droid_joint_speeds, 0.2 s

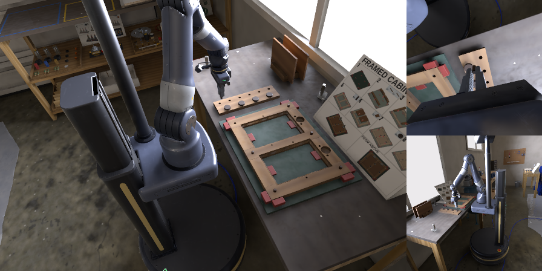R joints -45 26 111 0 43 46, 305 242 94, 1 0 -100, 2 100 0, 8. Torso joints 488. Base. Camera 5 -637 846, 14 66 -74, 94 -32 -10

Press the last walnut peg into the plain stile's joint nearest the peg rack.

[0.42, -0.25, 0.34, 0.00, -0.10, -0.43, 1.00, 0.000, 0.000, 0.000, 0.00]
